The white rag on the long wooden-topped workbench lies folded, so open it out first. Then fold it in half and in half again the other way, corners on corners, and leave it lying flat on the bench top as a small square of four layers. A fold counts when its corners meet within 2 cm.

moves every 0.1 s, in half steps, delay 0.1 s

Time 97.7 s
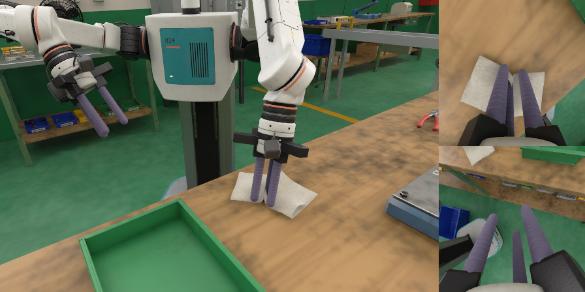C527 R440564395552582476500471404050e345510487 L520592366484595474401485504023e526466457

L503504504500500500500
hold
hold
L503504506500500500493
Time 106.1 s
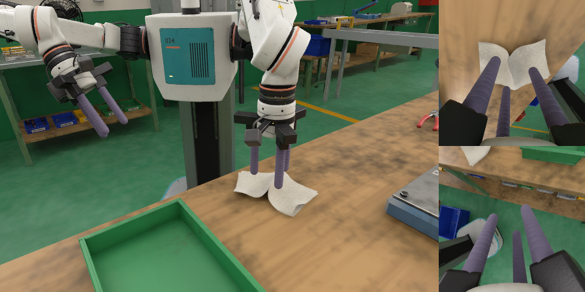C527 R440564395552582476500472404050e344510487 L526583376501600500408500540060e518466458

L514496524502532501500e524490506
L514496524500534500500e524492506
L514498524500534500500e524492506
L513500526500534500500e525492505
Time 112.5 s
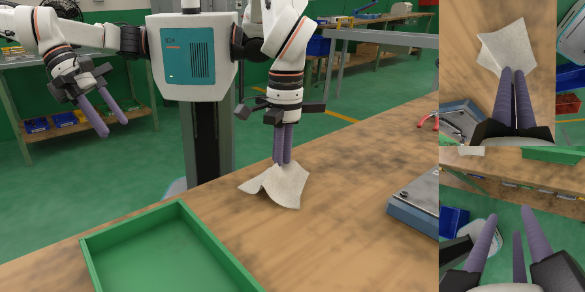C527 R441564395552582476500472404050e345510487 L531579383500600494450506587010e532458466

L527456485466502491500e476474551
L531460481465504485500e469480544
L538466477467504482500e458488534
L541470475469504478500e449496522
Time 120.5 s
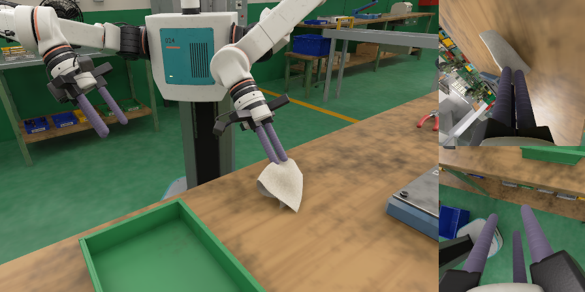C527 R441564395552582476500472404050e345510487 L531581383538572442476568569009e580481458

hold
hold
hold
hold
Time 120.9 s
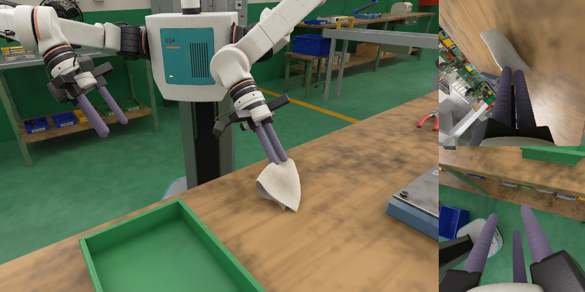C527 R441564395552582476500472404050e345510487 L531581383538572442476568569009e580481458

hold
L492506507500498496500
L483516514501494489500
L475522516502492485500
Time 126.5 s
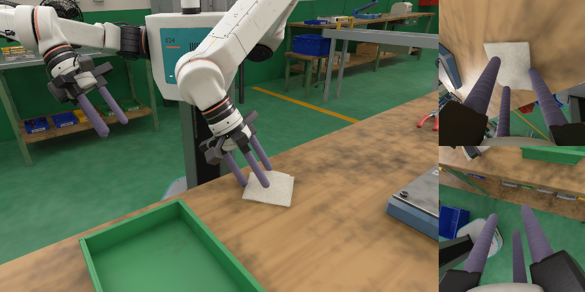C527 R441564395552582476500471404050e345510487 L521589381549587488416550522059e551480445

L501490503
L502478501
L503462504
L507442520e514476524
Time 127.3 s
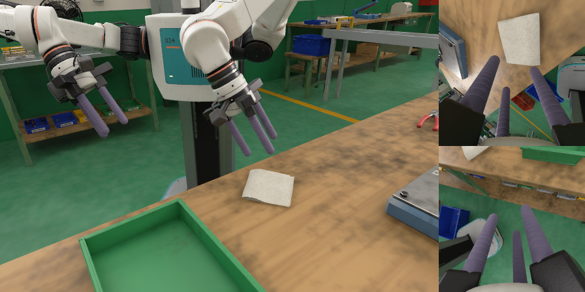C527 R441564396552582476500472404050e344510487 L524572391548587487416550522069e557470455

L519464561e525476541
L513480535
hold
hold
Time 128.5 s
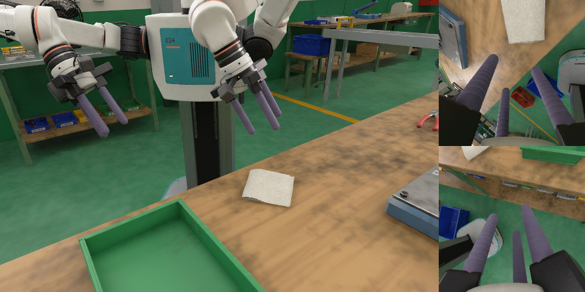C527 R441564395552582476500472404050e345510487 L528566401548587488416550521070e563464465

hold
hold
hold
hold
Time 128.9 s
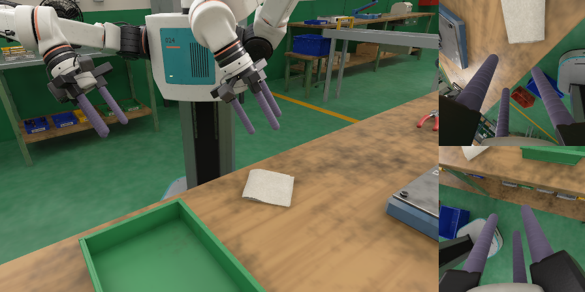C527 R441564395552582476500472404050e345510487 L527566401548587488416550521070e563464465

hold
hold
hold
hold
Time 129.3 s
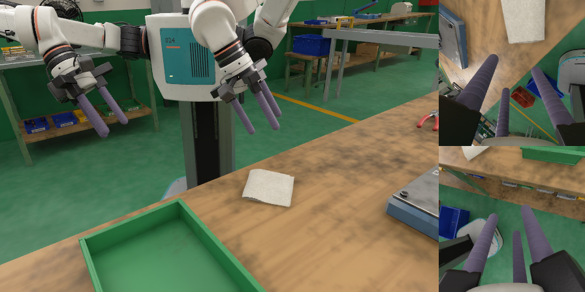C527 R441564395552582476500472404050e345510487 L527566401548587488416550521070e563464465

done
